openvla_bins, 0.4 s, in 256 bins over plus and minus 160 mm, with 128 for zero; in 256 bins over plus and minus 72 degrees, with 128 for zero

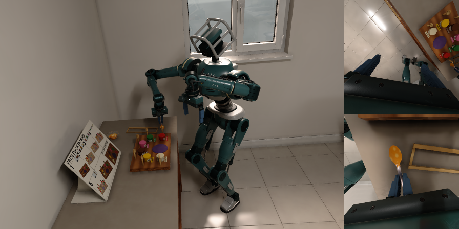R -84 53 1945, 6 79 61, -98 17 -13, 8. L 110 9 1365, 9 88 47, -59 -34 74, 110. Base. Camera 1017, -9 -88 -47

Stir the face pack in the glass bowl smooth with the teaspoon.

52 127 107 141 81 113 0 128 128 128 128 128 128 255 128 128 128
